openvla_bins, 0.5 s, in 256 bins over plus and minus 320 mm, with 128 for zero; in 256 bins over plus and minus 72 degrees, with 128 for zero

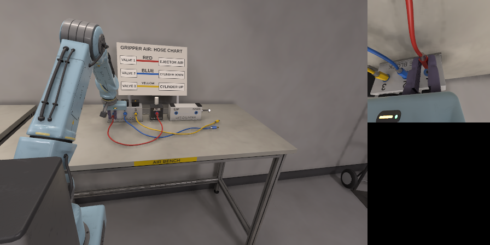R -367 -30 987, -15 76 63, -97 2 -26, 14. Base. Camera 472, 8 -91 -42

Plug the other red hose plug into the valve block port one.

127 124 137 127 128 127 0 128 128 128
